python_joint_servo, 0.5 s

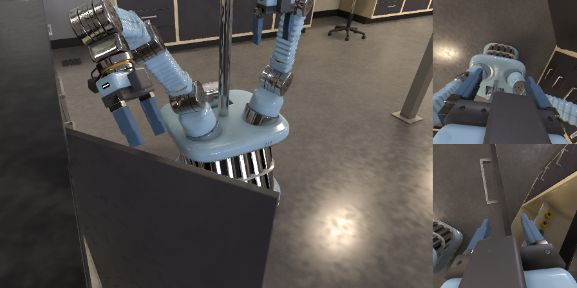R joints 32 19 18 46 -3 83 -66, 566 -477 866, 53 18 -83, 62 -75 23, 67. L joints -59 20 -2 62 -11 114 53, 312 -26 928, 0 0 -100, 0 -100 0, 94. Torso joints 214. Camera 1078 -582 1203, -73 36 -58, 44 90 1
right.servo_j([0.563, 0.340, 0.310, 0.795, -0.052, 1.447, -1.160])
right.gripper.move(0.067)
left.servo_j([-1.022, 0.343, -0.042, 1.089, -0.196, 1.996, 0.925])
left.gripper.move(0.094)
torso.move(0.214)

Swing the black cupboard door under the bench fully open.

right.servo_j([0.567, 0.380, 0.316, 0.743, -0.042, 1.447, -1.192])
left.servo_j([-1.022, 0.344, -0.042, 1.089, -0.196, 1.996, 0.925])
